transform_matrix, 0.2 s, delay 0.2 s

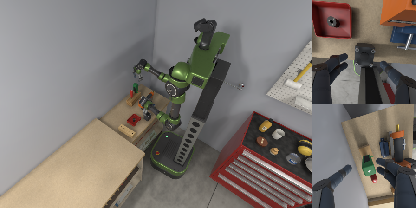R 625 -163 1014, 0 0 -100, -96 28 0, 57, tips 0 -38 145, 12 36 146, -12 37 147. L 361 59 854, 0 0 -100, -13 -99 0, 75, tips 0 46 146, 12 -45 147, -12 -46 147. Base. Camera -116 1002 2218, 25 -60 -76, -88 -47 8
right matrix: -0.281 -0.960 -0.002 0.625 -0.960 0.281 -0.001 -0.163 0.001 0.001 -1.000 1.014; gripper: 0.057; thumb: 0.000 -0.038 0.145; index: 0.012 0.036 0.146; middle: -0.012 0.037 0.147
left matrix: 0.992 -0.130 -0.001 0.361 -0.130 -0.992 0.001 0.059 -0.001 -0.001 -1.000 0.854; gripper: 0.075; thumb: 0.000 0.046 0.146; index: 0.012 -0.045 0.147; middle: -0.012 -0.046 0.147
base: 0.000 0.000 0.000

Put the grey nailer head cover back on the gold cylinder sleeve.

right matrix: -0.281 -0.960 -0.002 0.625 -0.960 0.281 0.000 -0.164 0.001 0.002 -1.000 1.014; gripper: 0.058; index: 0.012 0.037 0.146
left matrix: 0.991 -0.131 0.000 0.361 -0.131 -0.991 0.002 0.059 0.000 -0.002 -1.000 0.851; thumb: 0.000 0.047 0.146; index: 0.012 -0.046 0.147; middle: -0.012 -0.046 0.146
